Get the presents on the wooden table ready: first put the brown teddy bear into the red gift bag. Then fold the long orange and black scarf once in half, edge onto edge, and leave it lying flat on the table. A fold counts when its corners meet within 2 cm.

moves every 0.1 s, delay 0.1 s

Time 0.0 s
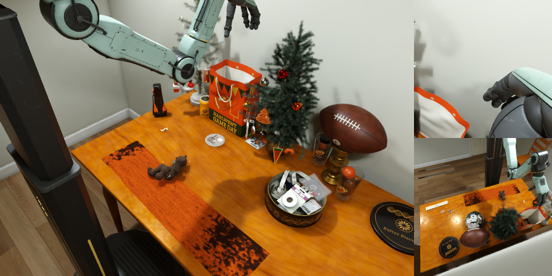C540 R531612556500600500570499572115t519487648i527625649m505626650r484626645e475625500

hold
R499502499501499499500
R497504497502498498500
R492510493505496496500
R486517487507492495500
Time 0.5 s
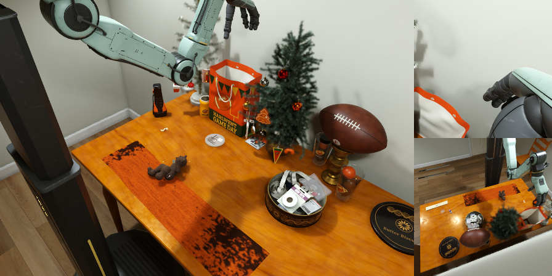C540 R530613555503600503568496573115t519487648i527625649m505626650r484626645e474627499

R479525480507488495500
R473530475505485496500
R469535472502483498500
R469537472500482500500
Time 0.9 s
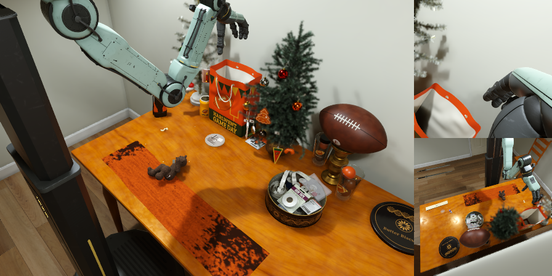C540 R520624546509599513552484584115t519487648i527625649m505626650r484626645e465642486

R470538473499482501500
R471538474499481502500
R472539474498481502500
R474540474497482502500
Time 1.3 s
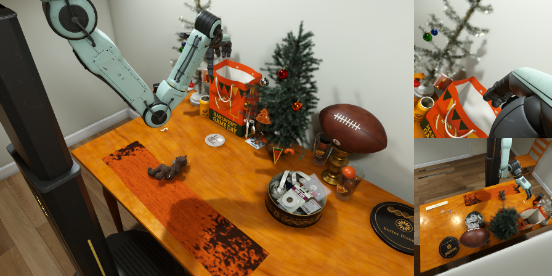C540 R507641535505599514526485595115t519487648i527625649m505626650r484626645e453653472

R474541476497482501500t500501500r500497500
R475542477497481500500t500508502i500495501m500497500r500495500
R477542477496481500500t500501500i500498500m500498500r500499500
R478542478495482500500t500502500i500497500m500495500r500498500
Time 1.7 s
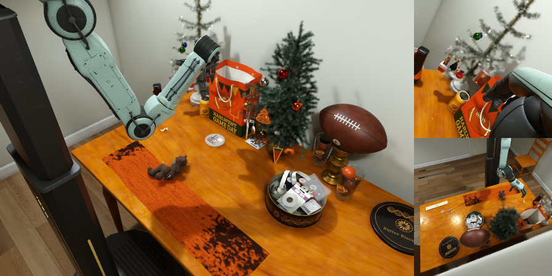C540 R495659524502599511499489599112t520491649i527622650m505624650r484622645e441660462

R478543479494483499500t500503500i500497500m500495500r500496500
R478543479494483497500i500496500m500495500r500495500
R479543480494483496500t500505500i500495500m500495500r500495500
R479543480493483496500t500510501i500495501m500497500r500495500
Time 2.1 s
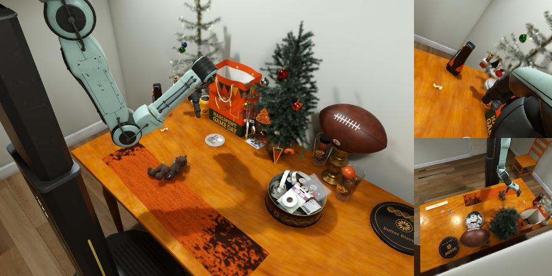C540 R486679514504600504472498596104t520495649i527618650m505618650r484619645e429663456

R479543480493483497500t500501500i500498500m500499500r500499500
R480541481493483497500t500501500i500498500m500497500r500497500
R481538483493484497500t500503500m500499500r500497500
R483534484493486498500t500514501i500494501m500496500r500496500
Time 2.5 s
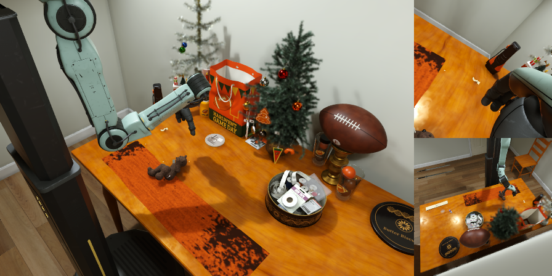C540 R477697505509599495448509585096t520499649i527613650m505615650r484614645e419664452

R487526488494489499500t500500499i500499500m500498500r500499500
R492516492496492500500t500499500i500499500m500499500r500499500
R496508496498496500500t500508500i500494500m500496500
Rt500498500i500499500m500498500
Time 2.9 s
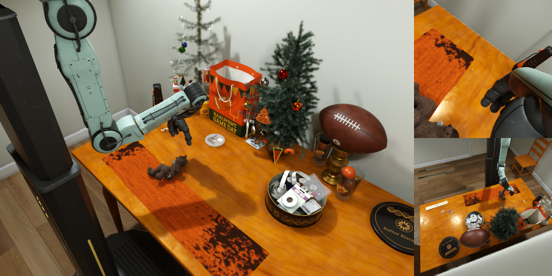C540 R472707500512599489436516575089t520504649i527611650m505613650r484612645e414665450

hold
hold
R500500500i500502500
R501505500500500501500t500501500i500501500m500499500r500499500
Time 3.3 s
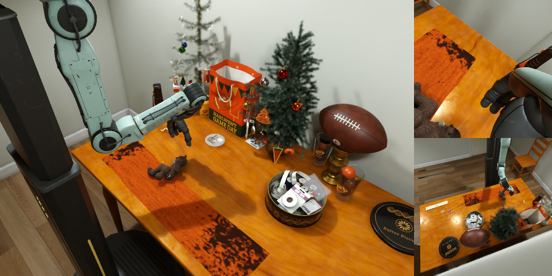C540 R472708500512599489436516575089t519502649i527610650m505611650r484612645e413665450

R501511499500499502500t500506500i500497500m500498500r500496500
R501521497500498503500t500502500i500498500m500497500r500497500
R501530495500498504500t500503500i500497500m500495500r500496500
R501537494501498505500t500503500i500497500m500495500r500495500
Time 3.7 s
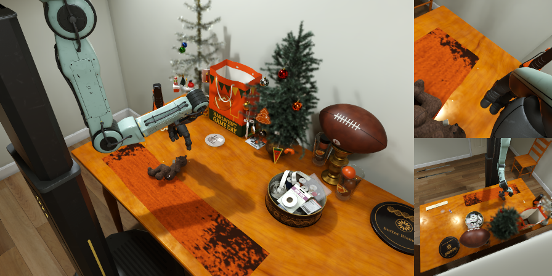C540 R472715499508599489434514574084t520505649i527608650m505608650r484609645e414665450

R501539495501498505500m500495500r500495500
R500534496500498503500t500503500i500497500m500496500r500495500
R500528497500499501500t500503500i500497500m500495500r500495500
R500525498t500503500i500497500m500496500r500496500
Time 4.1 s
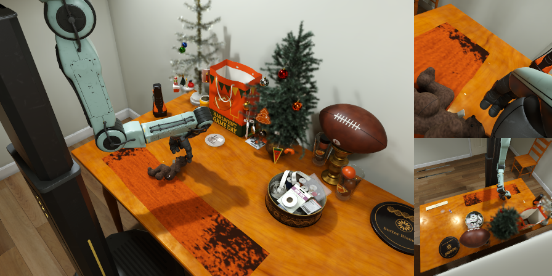C540 R472731497502599490431509572075t520509649i527605650m505602650r484602645e417664452

R499523499t500504500i500497500m500496500r500496500
R499518499t500504500i500496500
R499512500t500504500
R499506500i500496500
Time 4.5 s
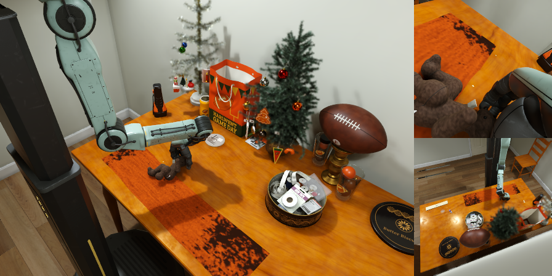C540 R472740496502599490431509572067t520513649i527600650m506598650r484598645e418664452

Ri500499500m500499500
Rt500507500i500497500m500497500
Rt500502500m500498500r500498500
Rt500504500i500495500m500495500r500495500
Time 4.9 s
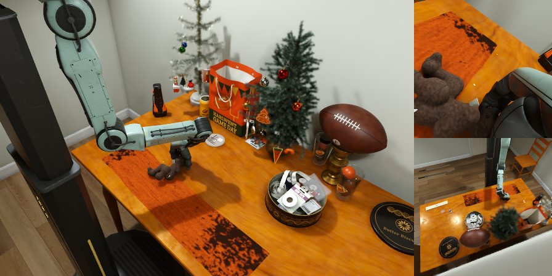C540 R472741496502599490431509572059t520518649i527597650m506596650r484598645e418664452

Rt500504500i500495500m500495500
Ri500494500m500495500r500495500
Rt500504500i500494500m500495500r500495500
Rt500504500i500494500m500495500r500495500
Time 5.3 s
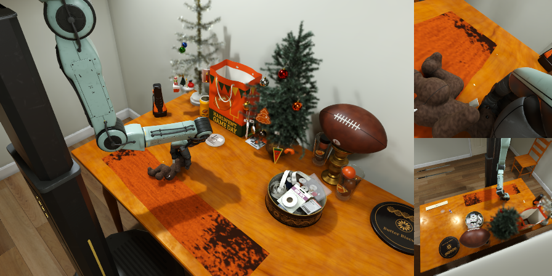C540 R472741496502599490431509572049t520522649i527591650m506590650r484592645e418664452

Rt500504500i500494500m500495500r500495500
Rt500504500i500493500m500495500r500495500
Rt500505500i500493500m500495500r500495500
Rt500505500i500493500m500495500r500495500
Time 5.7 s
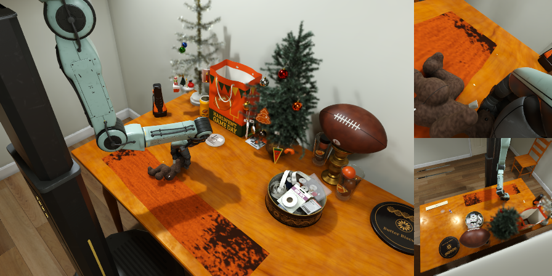C540 R472741496502599490431509572039t520526649i527584650m506584650r484586645e418664452

Rt500506500i500493500m500495500r500495500
Rt500506500i500492500m500495500r500495500
Rt500507499i500492499m500495500r500495500
Rt500507499i500491499m500495500r500495500
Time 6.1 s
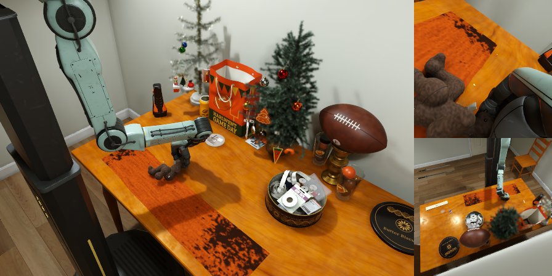C540 R472741496502599490431509572026t520531649i527576651m506578650r484578645e418664452

Rt500507499i500491499m500494500r500495500
Ri500492499m500494499r500495500
Rt500501500i500491499m500494500r500495500
Ri500497499m500494500r500495500
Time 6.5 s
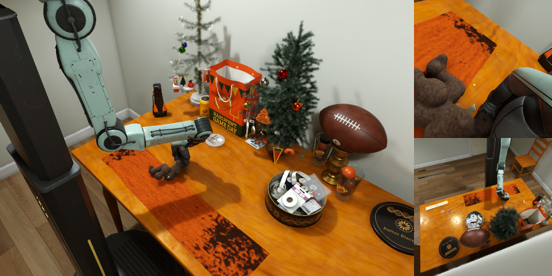C540 R472741496502599490431509572018t519534649i527570651m506572650r484572645e418664452

Rm500494499r500495500
Rm500493499r500495500
Rm500493499r500495500
Rm500494499r500495500
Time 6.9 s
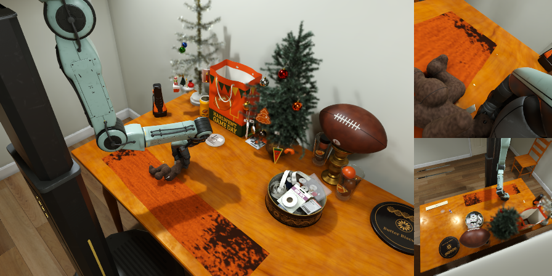C540 R472741496502599490431509572018t519531650i527570651m505566651r484566646e418664452

Rm500493499r500495500
Rt500511498i500495498m500497498
Rt501517496i500491497m500496497r500497500
Rt501522494i500489496m500495496
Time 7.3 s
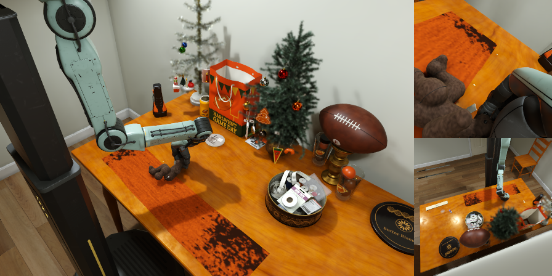C540 R472741496502599490431509572014t520533649i527568650m505563651r484560646e418664452

Rt501520495
hold
Rm501494498
Ri499490497
hold
R500499500m501493497
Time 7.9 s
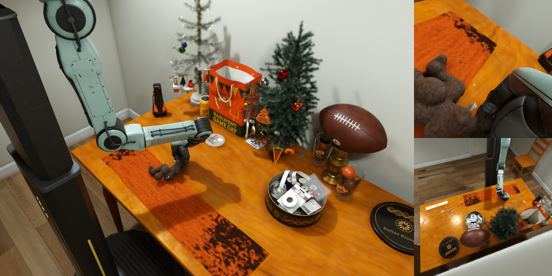C540 R472741496502599490431509572008t520539648i528567650m505564651r484559646e418664452

R501494501i499489496m501492496
R502487502
R503475503499501499500
R504465505498502498500
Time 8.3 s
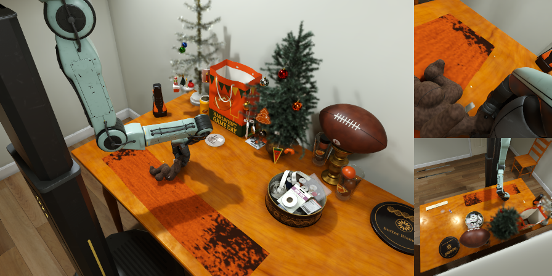C540 R473737497503599490431509572007t520539648i528567650m506564651r484559646e417664452

R505461507497503498500t501516495
R507459508497505499500
R511457512498508499500
R515456516499511499500
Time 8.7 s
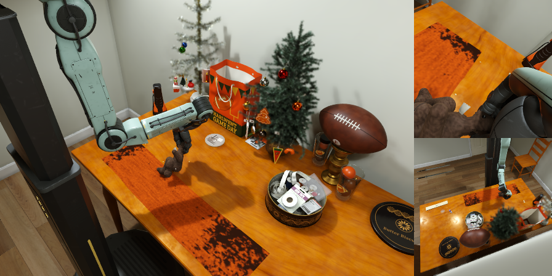C540 R475719500505599486436514576007t520539648i528567650m506564651r484559646e417664452

R518456519499515499500
R519456521499517498500
R519457522500517498500
R519459521501517498500
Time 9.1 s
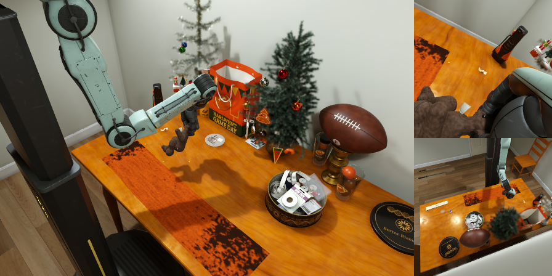C540 R483699509505599484456517588007t521539648i528567650m506564651r484559646e424664456

R519460520501518497500
R518460520502518497500
R517460520503517497500
R518460520503517497500
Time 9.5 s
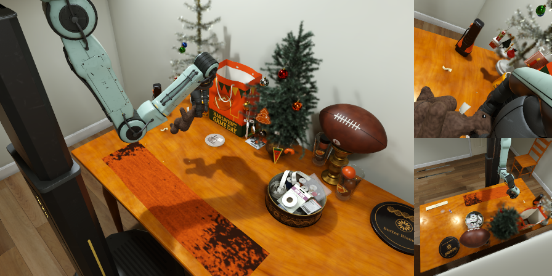C540 R491681518505599485482516597007t521539648i528567650m506564651r484559646e433662461

R518460520503517497500
R518460520504517496500
R518460520504517496500
R518459521504516497500
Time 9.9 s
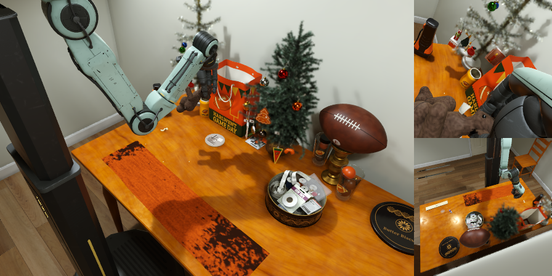C540 R499663527506599488509511599007t521539648i528567650m506564651r484559646e441659467

R520460522504516497500
R522462524504517497500
R526467528502517498500
R529471532499517500500
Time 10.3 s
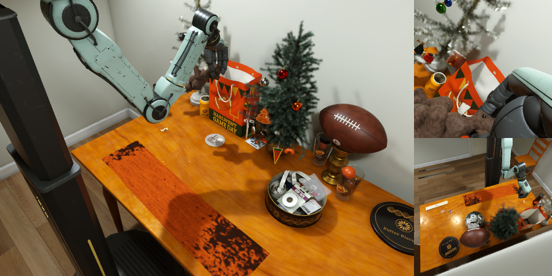C540 R509646537507599492535505594007t521539648i528567650m506564651r484559646e451653477

R532477534496517501500
R534484535494515502500
R532491534493513503500
R529495531492512504500
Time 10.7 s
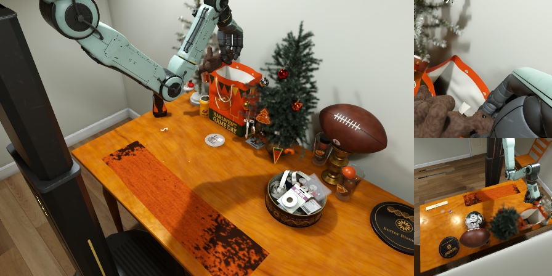C540 R523637552501599484556513582007t521539648i528567650m506564651r484559646e463640493

R527498528492510503500
R526500526493509502500
R525501525494508501500
R523501524495508500500
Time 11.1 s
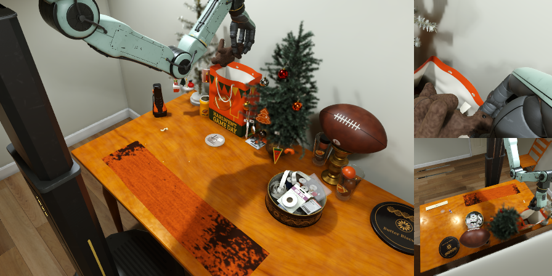C540 R534636564491596472567527569007t521539648i528567650m506564651r484559646e471624506

R521502522496507500500
R516502516497505500500
R510501509499503499500
R505501504500501499500
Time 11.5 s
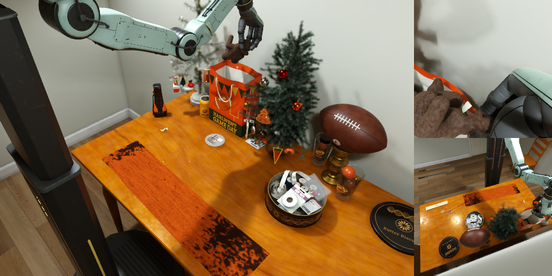C540 R542636572487593467573532560007t521539648i528567650m506564651r484559646e476610514

hold
hold
hold
hold
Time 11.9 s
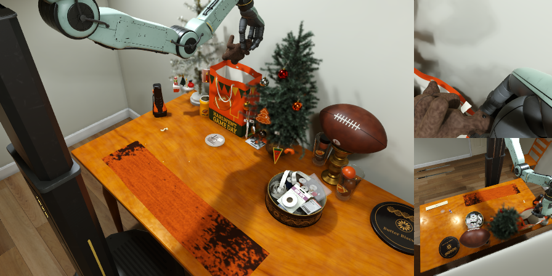C540 R543636573487594467574531560007t521539648i528567650m506564651r484559646e477609515

hold
hold
hold
hold
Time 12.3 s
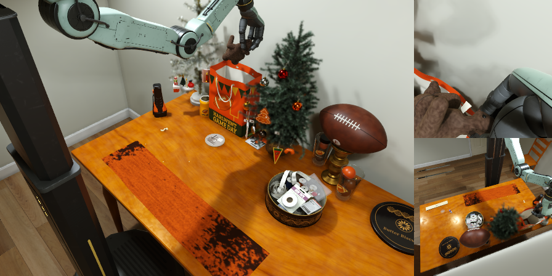C540 R543637573487594467574531560007t521539648i528567650m506564651r484559646e476609515

hold
hold
hold
hold
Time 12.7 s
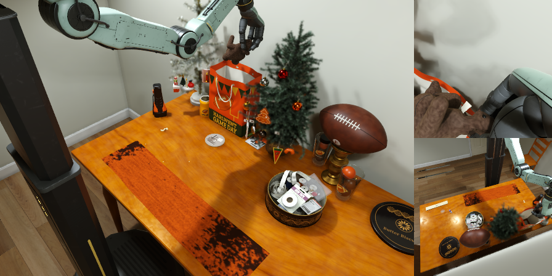C540 R543637573487594467573531560007t521539648i528567650m506564651r484559646e476609514

hold
R499506500
R499514500
R499525501
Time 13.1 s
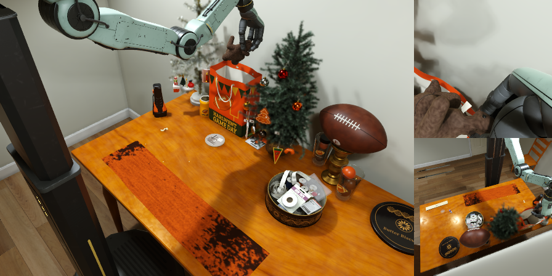C540 R543639573487594467573531560007t521539648i528567650m506564651r484559646e476609514

R499535501
R499543500
R499545500
R498546500
